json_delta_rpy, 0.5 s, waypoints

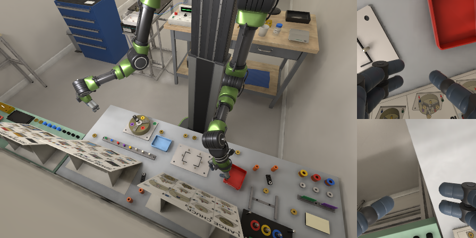R 486 -553 951, 0 0 -100, 9 100 0, 50, tips 0 -34 131, 12 33 132, -12 33 132. L 478 335 964, 0 -1 -100, 38 93 -1, 31, tips 0 25 146, 12 -23 146, -12 -24 147. Base. Camera 798 337 1808, -48 -32 -81, -50 86 -4

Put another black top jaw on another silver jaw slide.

{"right": {"position": {"x": 0.1, "y": 0.1, "z": 0.1}, "thumb": {"thumb_x": 0.0, "thumb_y": -0.5, "thumb_z": 0.3}, "index": {"index_x": 0.0, "index_y": 0.3, "index_z": 0.1}, "middle": {"middle_x": 0.0, "middle_y": 0.7, "middle_z": 0.1}}, "left": {"position": {"x": -88.3, "y": 195.7, "z": -32.8}, "rotation": {"roll": 0.6, "pitch": -0.2, "yaw": 36.4}, "thumb": {"thumb_x": 0.0, "thumb_y": 0.1, "thumb_z": 0.0}, "index": {"index_x": 0.0, "index_y": 0.1, "index_z": 0.1}, "middle": {"middle_x": 0.0, "middle_y": 0.1, "middle_z": 0.1}}, "base": {"forward": 0.1, "left": -0.1, "turn_left": 0.0}}
